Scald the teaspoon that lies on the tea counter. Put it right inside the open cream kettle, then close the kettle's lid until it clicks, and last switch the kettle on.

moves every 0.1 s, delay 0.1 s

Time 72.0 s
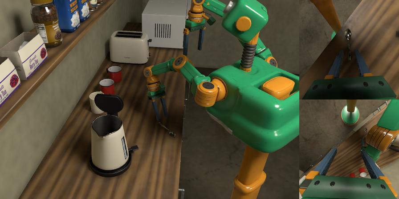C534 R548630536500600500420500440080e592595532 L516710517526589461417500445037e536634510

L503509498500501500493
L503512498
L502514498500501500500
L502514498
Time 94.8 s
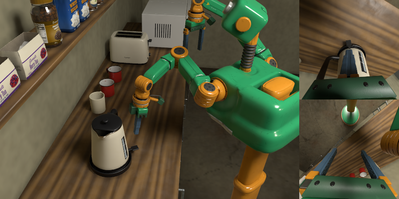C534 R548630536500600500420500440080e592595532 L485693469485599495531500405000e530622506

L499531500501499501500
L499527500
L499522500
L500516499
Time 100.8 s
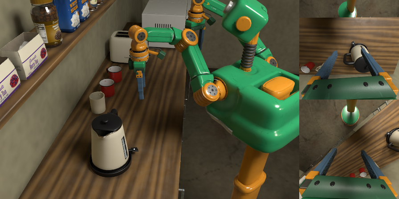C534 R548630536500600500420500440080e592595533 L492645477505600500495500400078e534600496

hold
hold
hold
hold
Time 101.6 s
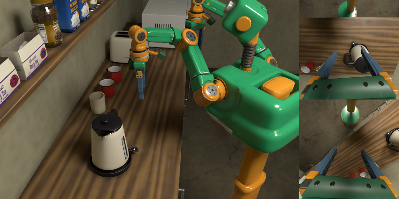C534 R547630536500600500420500440080e592595533 L492645477505600500495500400078e534600496

hold
hold
hold
hold
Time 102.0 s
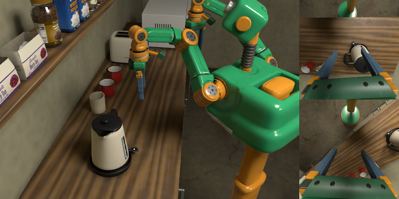C534 R548630536500600500420500440080e592595533 L492645477505600500495500400078e534600496

done
